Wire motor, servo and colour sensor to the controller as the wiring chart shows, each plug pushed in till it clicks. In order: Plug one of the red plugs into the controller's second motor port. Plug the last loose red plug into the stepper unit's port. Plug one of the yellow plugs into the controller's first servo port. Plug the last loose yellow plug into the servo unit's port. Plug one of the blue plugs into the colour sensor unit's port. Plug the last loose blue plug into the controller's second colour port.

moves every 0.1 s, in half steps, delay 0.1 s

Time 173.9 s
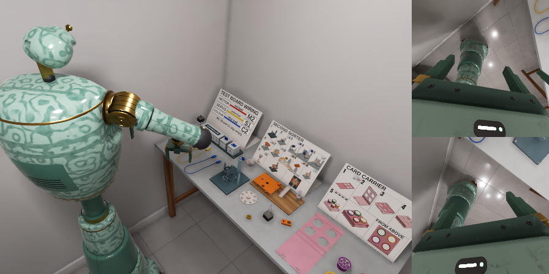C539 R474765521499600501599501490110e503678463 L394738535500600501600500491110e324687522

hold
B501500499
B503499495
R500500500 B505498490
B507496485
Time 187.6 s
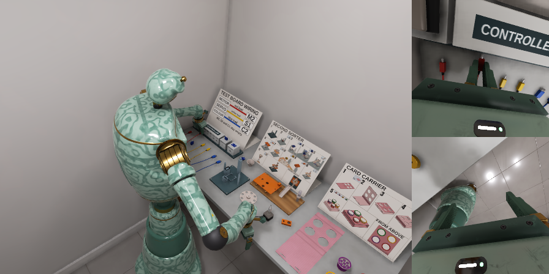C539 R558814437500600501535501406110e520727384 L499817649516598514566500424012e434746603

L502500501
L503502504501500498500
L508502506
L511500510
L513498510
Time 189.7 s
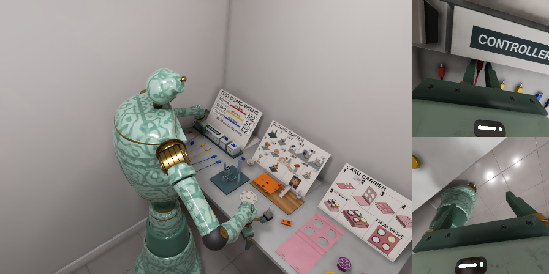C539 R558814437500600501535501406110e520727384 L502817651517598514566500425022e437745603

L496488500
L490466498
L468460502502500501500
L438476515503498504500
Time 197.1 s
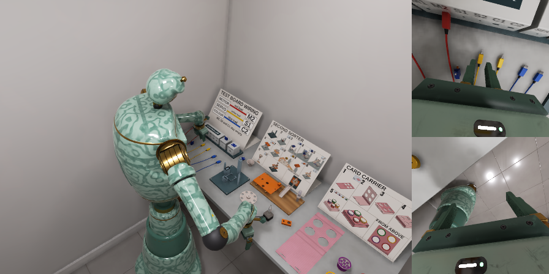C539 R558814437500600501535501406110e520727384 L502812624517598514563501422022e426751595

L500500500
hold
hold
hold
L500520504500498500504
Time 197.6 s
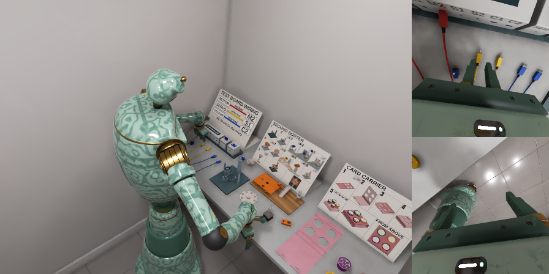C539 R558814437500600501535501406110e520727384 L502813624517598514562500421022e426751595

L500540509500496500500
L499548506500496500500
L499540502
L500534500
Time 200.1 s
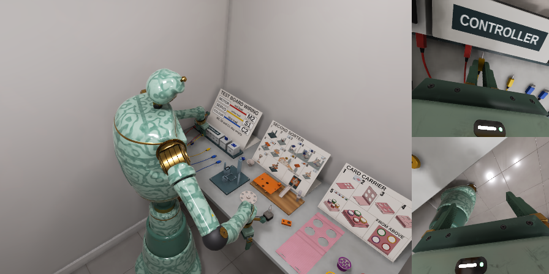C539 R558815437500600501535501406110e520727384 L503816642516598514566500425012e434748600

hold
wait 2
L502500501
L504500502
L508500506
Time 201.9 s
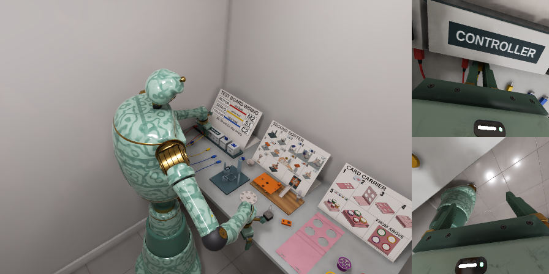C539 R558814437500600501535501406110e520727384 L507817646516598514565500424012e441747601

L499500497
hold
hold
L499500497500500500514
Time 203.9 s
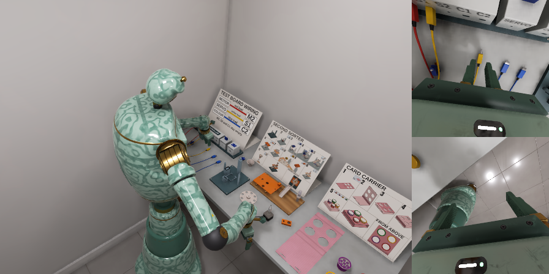C539 R558815437500600501535501406110e520727384 L511812612518597515562500422022e432755589

hold
hold
L502520505497498501504
L503540508
L503546508500498500500
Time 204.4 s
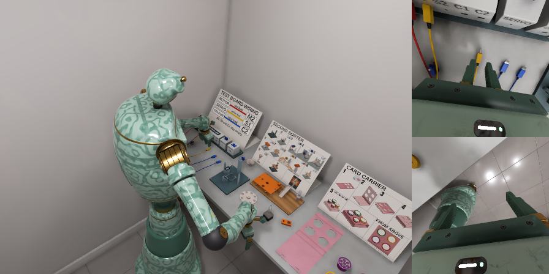C539 R558814437500600501535501406110e520727384 L511814612517598514562500422026e433755589

L502540505500498500500
L499534502
L498526499
L498514499
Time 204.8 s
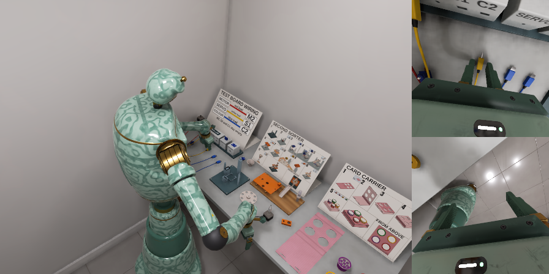C539 R558814437500600501535501406110e520727384 L512823613516598513563500423026e436756588

hold
hold
hold
L500498500500500500474
hold
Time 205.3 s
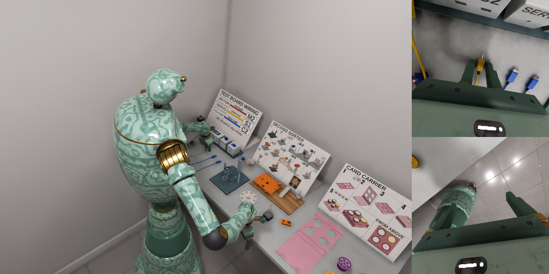C539 R558814437500600501535501406110e520727384 L512825613517598513563500423026e436756587

hold
hold
L504490500
L511470501
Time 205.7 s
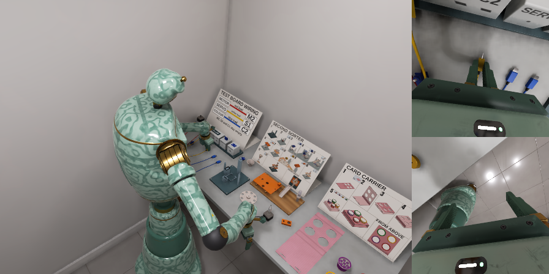C539 R558814437500600501535501406110e520727384 L512825613517598513563500423012e436756587

L523458498500498500500
L539462492
L554476488500498500500
L561486489500496500500
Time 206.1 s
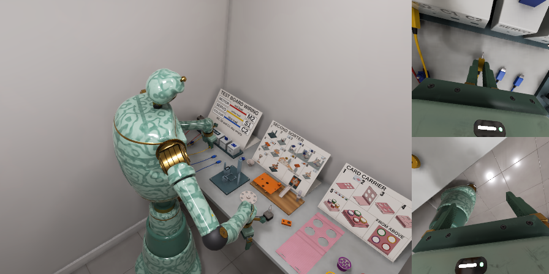C539 R558814437500600501535501406110e520727384 L518818612517598513564500423012e439756587

L556494494
L546502502
L529506505
L512502503
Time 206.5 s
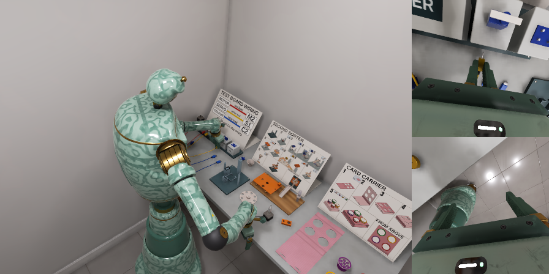C539 R558815437500600501535501406110e520727384 L529817612516598514565500424012e451755586

L502500501
hold
hold
L501498503
L505498504502498501500
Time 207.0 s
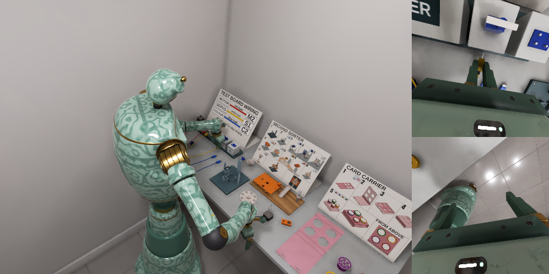C539 R558814437500600501535501406110e520727384 L530817612516598514565499424012e453755586

L508498506
L512500508
L511500510
L511500510
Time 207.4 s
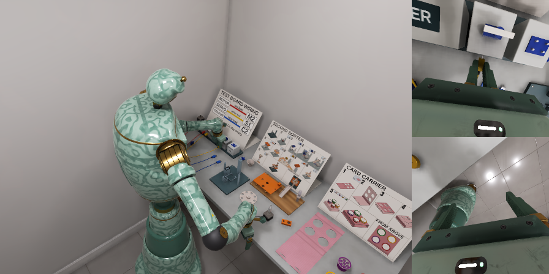C539 R558814437500600501535501406110e520727384 L532817613516598514566500425012e455754586

L512500512
L514500513
L514500513
L515500516
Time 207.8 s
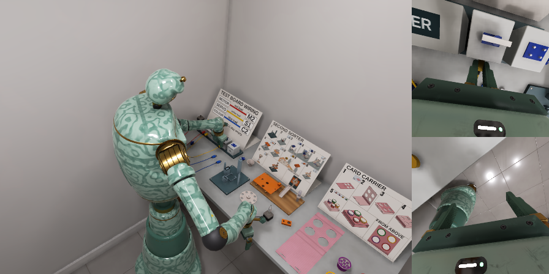C539 R558814437500600501535501406110e520727384 L533817615515598514566500425012e458753587

L512500512
hold
L506500507
L501500503
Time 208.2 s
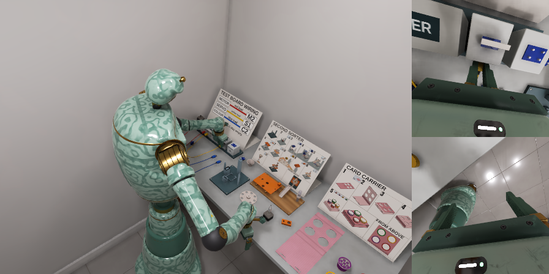C539 R558814436500600501535501406110e520727384 L534817615515598514566500425012e459753587

L500500500
L498500499
hold
hold
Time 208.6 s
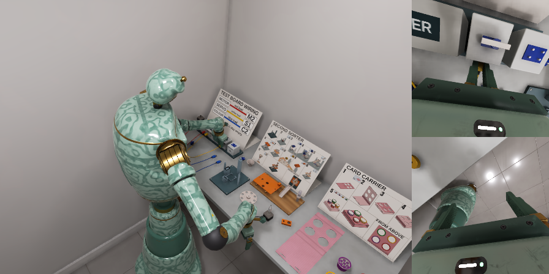C539 R558814437500600501535501406110e520727384 L534817615516598515566500425012e458753587

L498500499500500500514
L498500499500500500510
hold
hold
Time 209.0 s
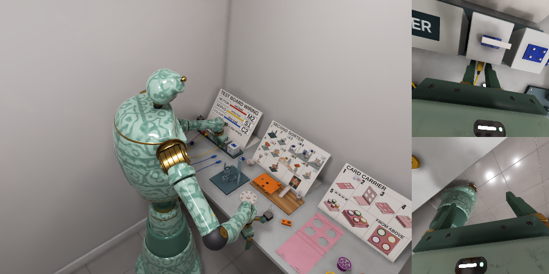C539 R558814437500600501535501406110e520727384 L534817615516598515566500425022e458753587

L498496499
L495478496
L493462488500502500500
L490466460500506500500
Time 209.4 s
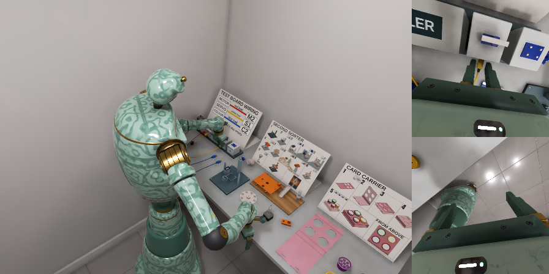C539 R558815437500600501535501406110e520727384 L533814614516598515566500425022e457754587

L490480429500512500500
L490494409500514500500
L490504404500516500500
L492510405500516500500
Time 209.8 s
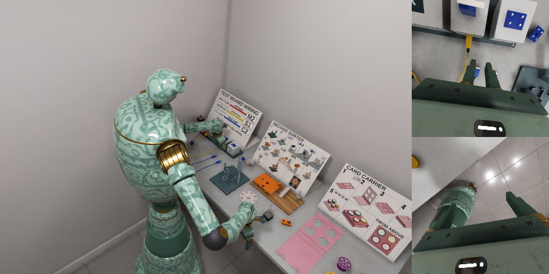C539 R558814437500600501535501406110e520727384 L531811600518597514559500420022e452757582

L493510412500516500500
L493506430500512500500
L494504453497508501500
L496502476
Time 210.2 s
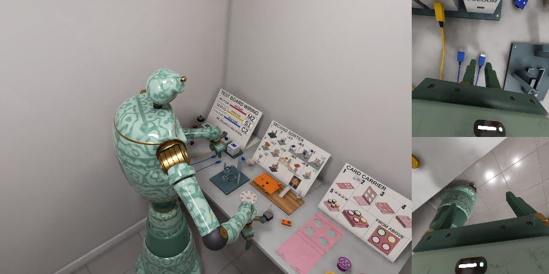C539 R558814437500600501535501406110e520727384 L529813583519597512551501414022e448760575

hold
L500500500500500500500
hold
L500502500500500500508
L503520504500498500500
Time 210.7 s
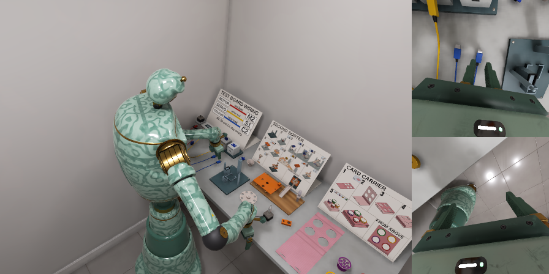C539 R558814437500600501535501406110e520727384 L529813582519598511550500413022e448761574

L503538508501496498500
L503546508501496498500e503496508
L500540504e503498508
L499532502
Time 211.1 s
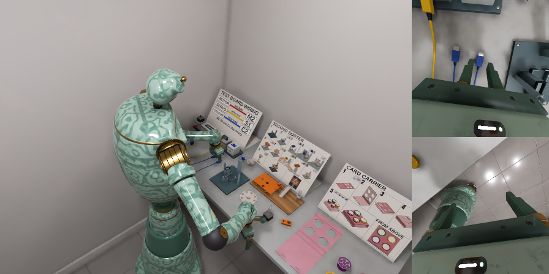C539 R558814437500600501535501406110e520727384 L530820582519597512552500415030e448760575

L497526501
L499514502
hold
hold
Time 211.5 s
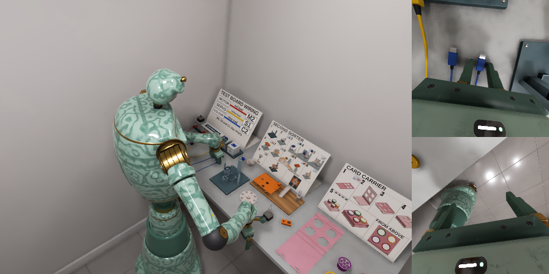C539 R558814437500600501535501406110e520727384 L529825583519597512552500415030e449760575

hold
L498500499500498500470
hold
L501500498500500500500
L500498500
